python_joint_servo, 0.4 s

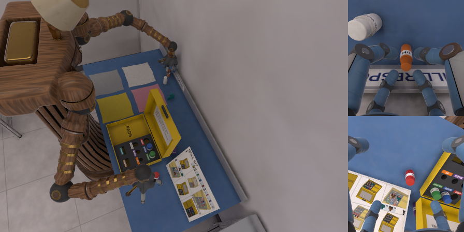R joints -58 -56 88 128 61 -108 -76, 319 -600 1090, 0 0 -100, 22 98 0, 167, tips 0 -94 179, 93 0 179, 0 93 179, -93 0 179. L joints 51 75 -114 72 82 -63 -9, 730 420 904, 0 0 -100, -82 58 0, 47, tips 0 33 179, 33 0 179, 0 -33 178, -33 0 179. Torso joints 534. Base. Camera 289 -859 2392, 21 46 -86, 97 -24 11
right.servo_j([-1.006, -0.982, 1.528, 2.240, 1.067, -1.892, -1.318])
right.gripper.move(0.167)
right.move_thumb(0.000, -0.094, 0.179)
right.move_index(0.093, 0.000, 0.179)
right.move_middle(0.000, 0.093, 0.179)
right.move_ring(-0.093, 0.000, 0.179)
left.servo_j([0.883, 1.307, -1.982, 1.255, 1.427, -1.103, -0.153])
left.gripper.move(0.047)
left.move_thumb(0.000, 0.033, 0.179)
left.move_index(0.033, 0.000, 0.179)
left.move_middle(0.000, -0.033, 0.178)
left.move_ring(-0.033, 0.000, 0.179)
torso.move(0.534)
base.move(0.000, 0.000, 0.000)

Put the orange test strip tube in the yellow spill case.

right.servo_j([-1.074, -0.907, 1.456, 2.236, 0.965, -1.882, -1.084])
right.gripper.move(0.139)
right.move_thumb(0.000, -0.083, 0.179)
right.move_index(0.073, 0.000, 0.179)
right.move_middle(0.000, 0.073, 0.179)
right.move_ring(-0.073, 0.000, 0.179)
left.servo_j([0.882, 1.301, -1.984, 1.250, 1.421, -1.098, -0.154])
left.gripper.move(0.031)
left.move_thumb(0.000, 0.024, 0.179)
left.move_index(0.025, 0.000, 0.179)
left.move_middle(0.000, -0.025, 0.179)
left.move_ring(-0.024, 0.000, 0.179)
